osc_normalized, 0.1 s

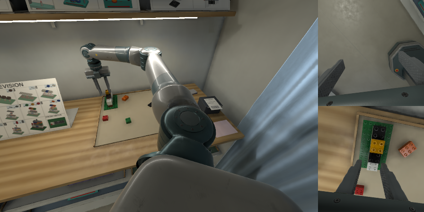R 627 -596 129, 0 -1 -100, -83 -56 0, 45. L 494 489 425, 0 0 -100, 0 -100 0, 128. Base. Head -72 41. Camera 80 -81 578, 22 -72 -66, -95 -30 0

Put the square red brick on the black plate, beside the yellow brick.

[-0.061, 0.132, -0.052, 0.000, 0.000, 0.000, 0.30, 0.000, 0.000, 0.000, 0.000, 0.000, 0.000, -1.00, 0.000, 0.000, 0.000, 0.000, 0.000]
